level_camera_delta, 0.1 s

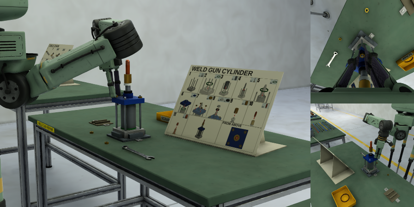R -158 238 1668, 15 99 -3, 28 -1 96, 13. Base. Camera 408, 0 17 99, 100 0 0

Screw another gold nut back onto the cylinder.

R501500501507544499510 B500500500
